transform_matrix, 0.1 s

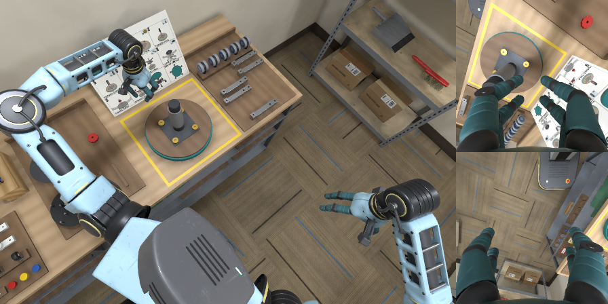R 376 -301 1189, 0 0 -100, 0 100 0, 112, tips 19 -66 131, 19 66 131, -19 66 131, -19 -66 131. L 451 443 1071, 0 0 -100, -13 99 0, 25, tips 18 21 131, 19 -21 131, -19 -21 131, -19 21 131. Base. Camera 115 -5 1861, 35 10 -93, 48 -87 9
right matrix: -1.000 0.000 -0.001 0.376 0.000 1.000 -0.001 -0.301 0.001 -0.001 -1.000 1.189; gripper: 0.112; thumb: 0.019 -0.066 0.131; index: 0.019 0.066 0.131; middle: -0.019 0.066 0.131; ring: -0.019 -0.066 0.131
left matrix: -0.991 -0.133 -0.005 0.451 -0.133 0.991 -0.001 0.443 0.005 0.000 -1.000 1.071; gripper: 0.025; thumb: 0.018 0.021 0.131; index: 0.019 -0.021 0.131; middle: -0.019 -0.021 0.131; ring: -0.019 0.021 0.131
base: 0.000 0.000 0.000

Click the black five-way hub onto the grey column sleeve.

right matrix: -1.000 0.000 -0.003 0.376 0.000 1.000 0.001 -0.302 0.003 0.001 -1.000 1.188
left matrix: -0.991 -0.133 -0.004 0.451 -0.133 0.991 0.001 0.442 0.004 0.001 -1.000 1.071; gripper: 0.026
base: 0.008 -0.017 0.061
